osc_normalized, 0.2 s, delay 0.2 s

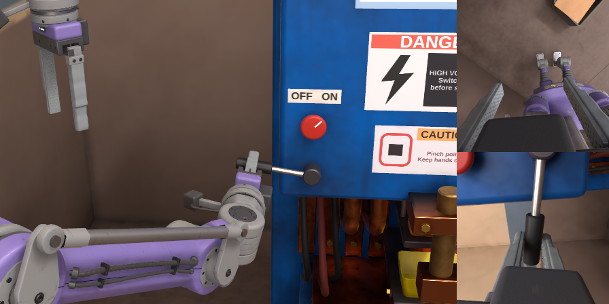R 624 123 1176, 70 71 -1, -12 11 -99, 21. L 309 164 1342, 0 0 -100, 0 -100 0, 80. Camera -74 -723 1695, 55 72 -41, 79 -61 -2

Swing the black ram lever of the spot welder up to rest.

[0.023, -0.018, 0.072, 0.128, 0.137, 0.002, 0.66, 0.000, 0.000, 0.000, 0.000, 0.000, 0.000, -1.00]
